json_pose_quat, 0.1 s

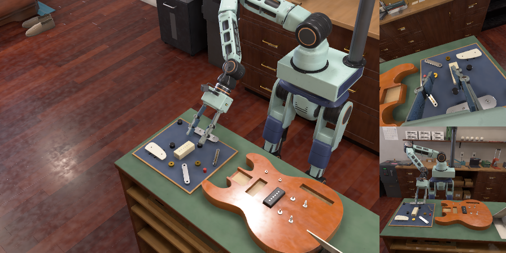R 536 -154 948, 75 -3 -66, -4 -100 -1, 52. Base. Camera 1391 715 2097, -51 -54 -67, -68 73 -7
{"arm": {"position": [0.536, -0.154, 0.948], "rotation": [0.005, 0.911, -0.019, 0.413], "gripper": 0.052}, "base": [0.000, 0.000, 0.000]}

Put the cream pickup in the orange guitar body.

{"arm": {"position": [0.534, -0.185, 0.943], "rotation": [0.007, 0.910, -0.023, 0.413]}}
